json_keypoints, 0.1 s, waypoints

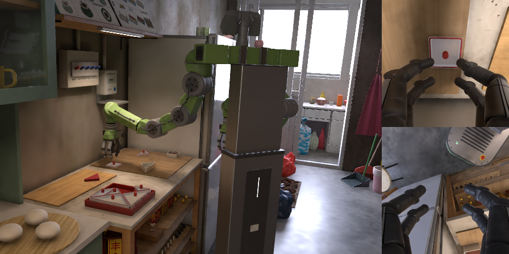R 326 -146 109, 0 0 -100, -46 89 0, 60, tips 18 -38 147, 18 37 147, -18 37 147, -18 -38 147. L 500 499 71, -1 0 -100, -70 72 0, 34, tips 18 25 146, 18 -26 146, -18 -25 147, -18 24 147. Base. Camera -1296 929 616, 87 -45 -20, -45 -89 5
{"right": {"points": [326.3, -145.8, 229.4, 344.5, -181.0, 109.3, 308.2, -110.1, 109.4], "thumb": [18.4, -38.3, 146.7], "index": [18.4, 37.4, 146.8], "middle": [-18.4, 37.4, 146.8], "ring": [-18.4, -37.7, 146.8]}, "left": {"points": [500.8, 499.3, 190.8, 481.2, 518.8, 70.9, 519.1, 480.1, 70.6], "thumb": [18.1, 24.5, 146.3], "index": [18.4, -25.6, 146.3], "middle": [-18.4, -24.9, 146.6], "ring": [-18.4, 24.3, 146.8]}, "base": [0.0, 0.0, 0.000]}

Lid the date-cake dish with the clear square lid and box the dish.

{"right": {"points": [326.3, -146.1, 229.3, 344.7, -181.6, 109.2, 308.2, -110.3, 109.3], "thumb": [18.4, -38.1, 146.7], "index": [18.4, 37.8, 146.8], "middle": [-18.4, 37.8, 146.8], "ring": [-18.4, -38.0, 146.8]}, "left": {"points": [499.9, 499.8, 163.3, 485.1, 514.8, 43.3, 514.0, 485.1, 43.2], "thumb": [18.1, 17.6, 146.3], "index": [18.4, -19.0, 146.2], "middle": [-18.4, -16.6, 146.6], "ring": [-18.4, 14.4, 146.9]}, "base": [-0.4, 0.4, 0.000]}
